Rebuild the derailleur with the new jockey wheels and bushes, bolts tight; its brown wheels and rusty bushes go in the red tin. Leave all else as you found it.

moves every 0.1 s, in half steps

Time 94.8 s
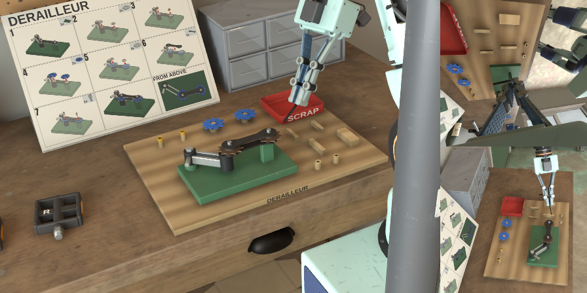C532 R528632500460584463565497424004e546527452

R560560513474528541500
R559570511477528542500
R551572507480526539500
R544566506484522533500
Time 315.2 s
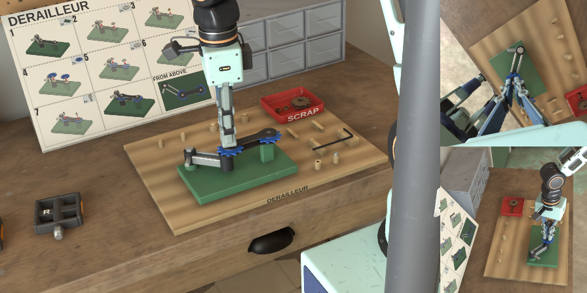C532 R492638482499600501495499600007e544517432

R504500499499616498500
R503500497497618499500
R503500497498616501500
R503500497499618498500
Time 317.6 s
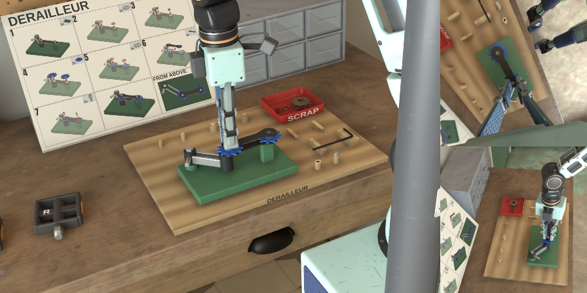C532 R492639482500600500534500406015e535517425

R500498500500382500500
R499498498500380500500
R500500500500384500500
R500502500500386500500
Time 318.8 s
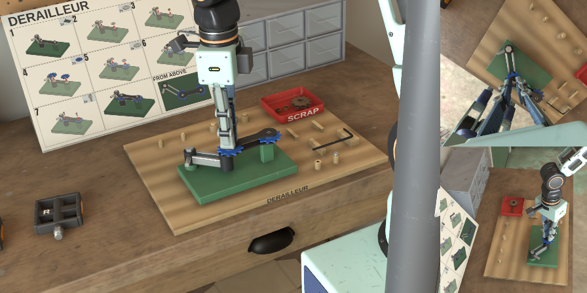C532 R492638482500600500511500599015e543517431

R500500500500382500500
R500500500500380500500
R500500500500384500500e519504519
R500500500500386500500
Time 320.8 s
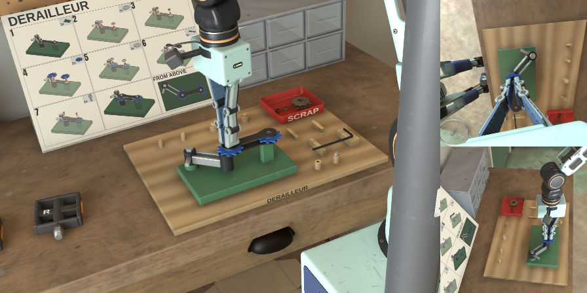C532 R492638482499600501453499588007e545517434

R502500499500616500500
R501500497500616500500
R501500497499618498500
R501500497497616499500
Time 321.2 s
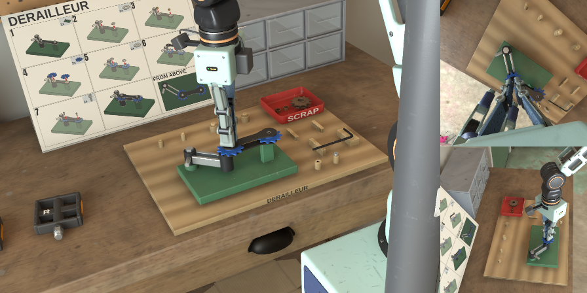C532 R492638482500600501540499592007e542517431

R501500497500614500500
R501500497500618500500
R501500497500616500500
R501500497498618501500
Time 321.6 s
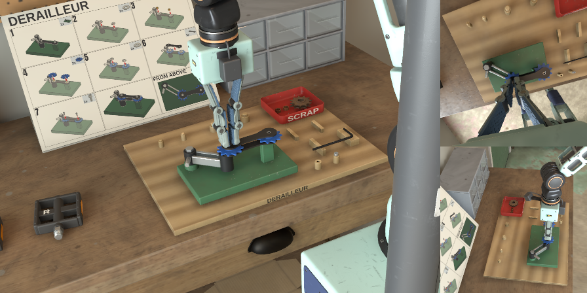C532 R492638482500600501596500527007e540516428

R501500497498616501500
R501500497500618500500
R501500497499620498500
R501500497499618498500
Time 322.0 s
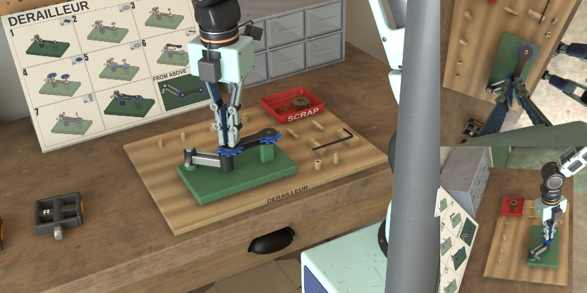C532 R492638482500600501582501442007e537516426

R501500497500618500500
R499500498500616500500
R499500498500618500500
R499500498500616500500
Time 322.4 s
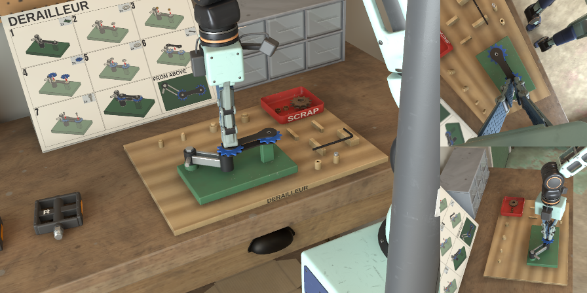C532 R492638482500600501506501400007e534517424

R499500498500610500500
R499500498500566500500
R499500498500524500500
hold
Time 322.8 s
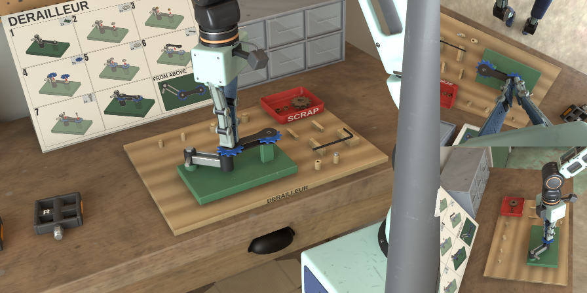C532 R492638482500600501455501411007e532517422

hold
R499500498500450500510
R499500498500400500508
R499500498498382501500
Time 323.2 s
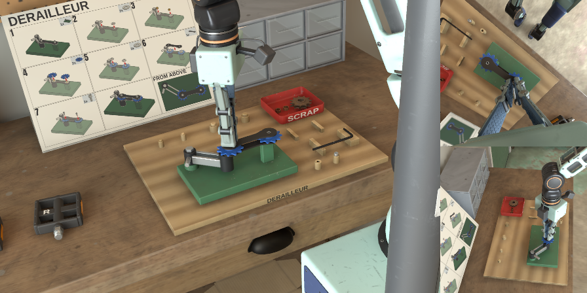C532 R492638482500600501489501401007e534517423

R499500498498380501500
R499500498500380500500
R500502500500380500500
R501500502500380500500
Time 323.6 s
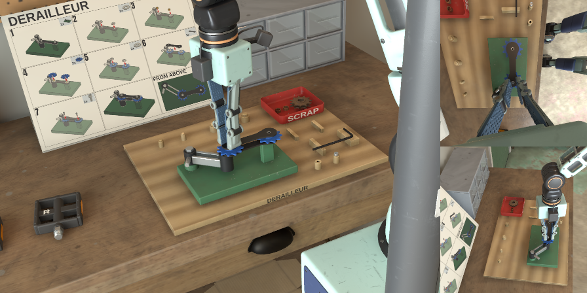C532 R492639481500600501572501430015e536516426

R501500502500382500500
R500500500500382500500
R500500500500382500500
R500500500500386500500
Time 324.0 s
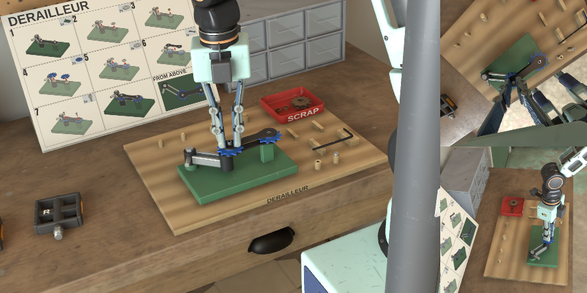C532 R492639482500600501599500513015e539516428

R500500500500384500500
R500500500498382501500
R500500500500382500500
R500500500500384500500
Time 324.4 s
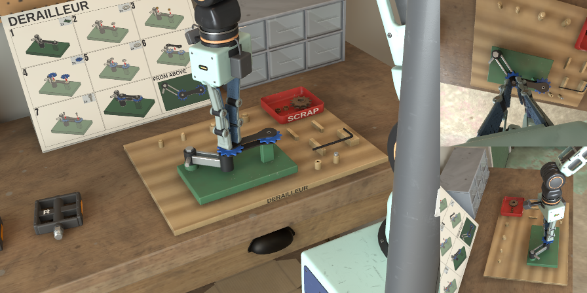C532 R492639482499600501552500585015e542517430

R500500500500384500500
R501500502500382500500
R500500500500392500485
R500500500500432500500
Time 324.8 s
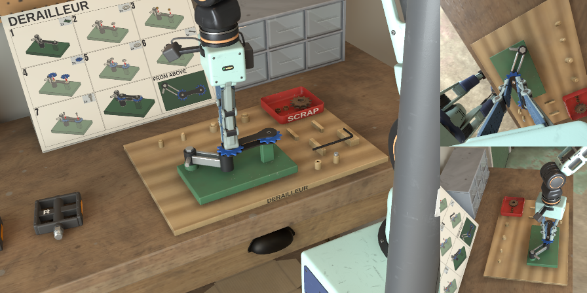C532 R492638482499600501468499595015e545517433

R500500500
hold
hold
R499500498500500500500
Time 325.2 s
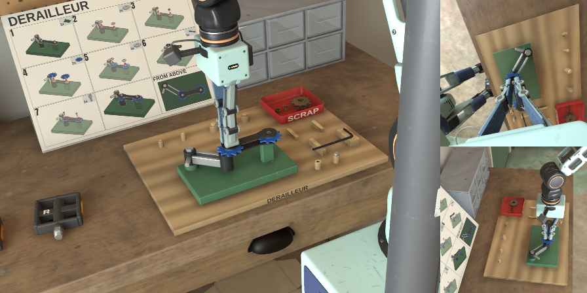C532 R492638482499600501459499591007e545517433

R499500498500508500500
R499500498500550500500
R499500498500594500500
R499500498500612500500
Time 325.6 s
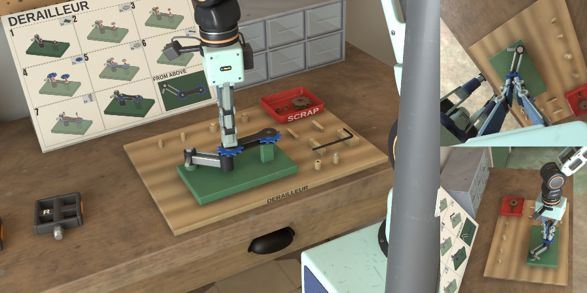C532 R492638482499600501495499600007e544517432

R499500498498616501500
R499500498498616501500
R499500498500616500500
R499500498500618500500
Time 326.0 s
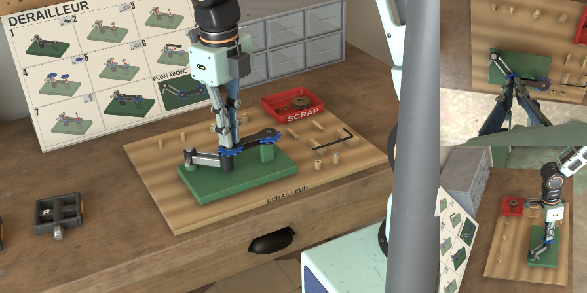C532 R492638482499600501575500566007e541516429

R499500498500616500500
R499500498500616500500
R501500497500616500500
R501500497498616501500
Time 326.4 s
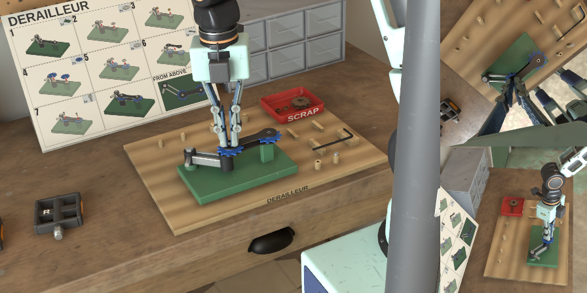C532 R492638482500600501599500484007e538516427

R501500497498620501500
R501500497500618500500
R501500497500618500500
R501500497500618500500
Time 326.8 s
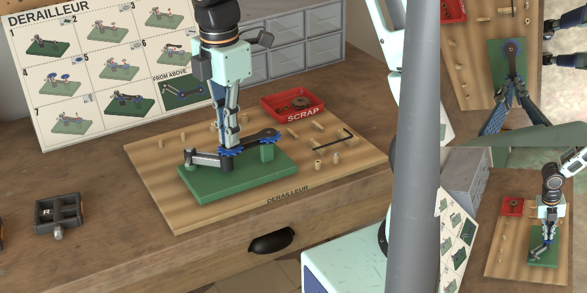C532 R492639482499600501549501413007e535516425

R501500497499618498500
R501500497497616499500
R501500497498610501500
R501500497500566500500
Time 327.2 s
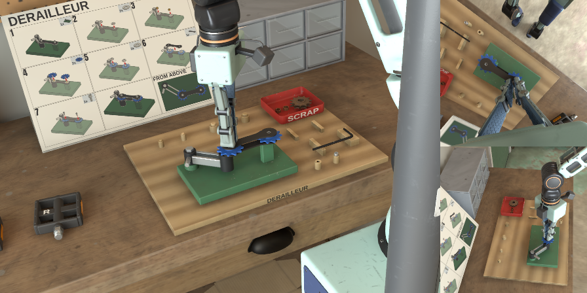C532 R492639482499600500464500407007e532517423

R501500497499522498500
hold
R501500497500500500500
hold
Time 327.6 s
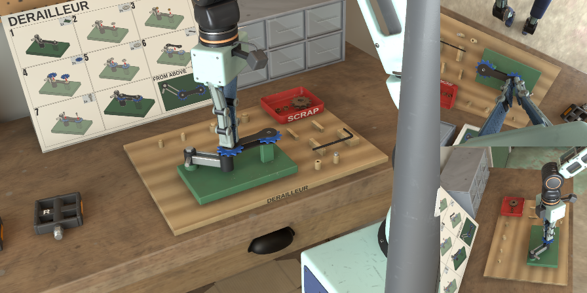C532 R492639482499600501454500411007e532517422

hold
R501500497499498498510
hold
hold
